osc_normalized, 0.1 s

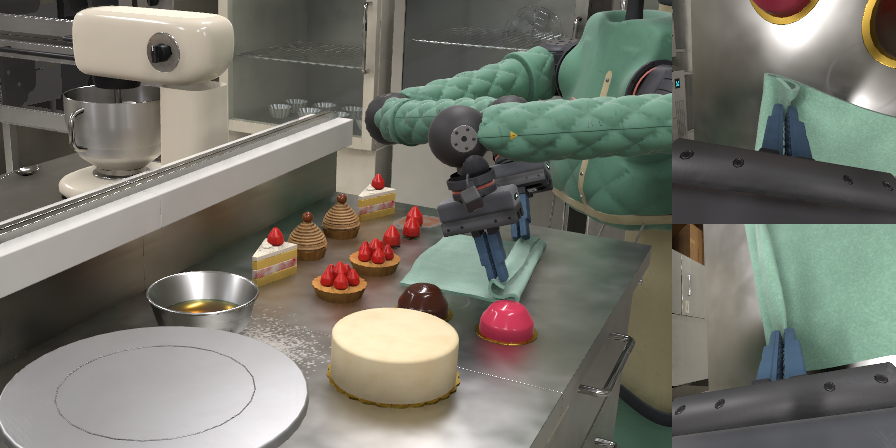R 601 539 916, 18 64 -75, 73 -60 -34, 4. L 721 692 913, -26 22 -94, 72 -60 -34, 4. Camera 1343 1829 1402, -30 -90 -31, -95 30 3

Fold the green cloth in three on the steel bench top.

[0.001, 0.000, -0.004, 0.000, 0.000, 0.001, 0.42, -0.003, -0.002, 0.001, 0.000, 0.000, 0.001, 0.42]
